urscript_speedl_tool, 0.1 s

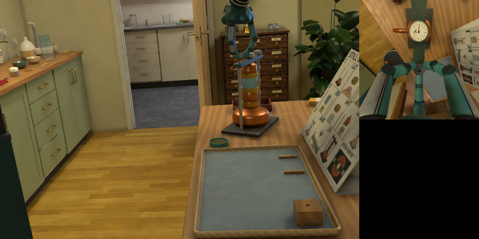R 170 211 1303, 0 100 0, 48 0 -88, 20, tips 0 -17 152, 16 9 152, -17 10 152. Base. Camera 484, -3 30 95, 100 9 0

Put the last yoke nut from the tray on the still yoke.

speedl(in_tool([-0.011, 0.004, 0.006, 0.00, 0.00, -0.13]), a=5)
rq_move(247)
set_thumb([0.000, 0.000, 0.000])
set_index([0.000, 0.000, 0.000])
set_middle([0.000, 0.000, 0.000])
set_base([0.000, 0.000, 0.00])
